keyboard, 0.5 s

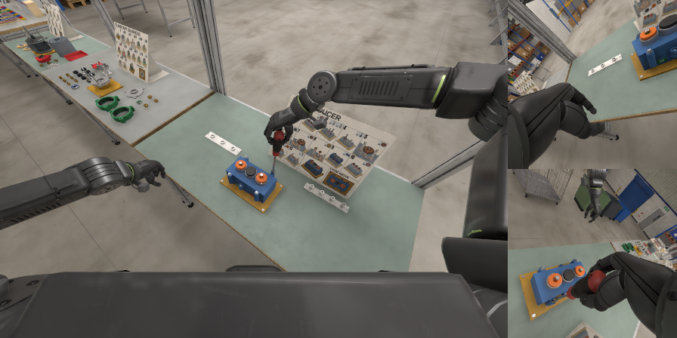R 78 403 383, 3 100 0, -99 3 10, 25, tips 12 20 104, 20 59 105, 5 58 105, -8 33 52, -18 33 47. L -323 507 296, 0 100 0, -17 0 -99, 10, tips 13 -24 105, 13 -56 106, 5 -37 62, -9 -34 55, -18 -33 50. Base. Head 0 56. Camera 1550, 0 83 56, 100 0 0

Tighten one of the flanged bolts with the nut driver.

R> s1 e30 x15 thumb 0 1 -1 index -1 -1 -1 ring 0 1 -3 little 0 1 -3 L> a1 x1
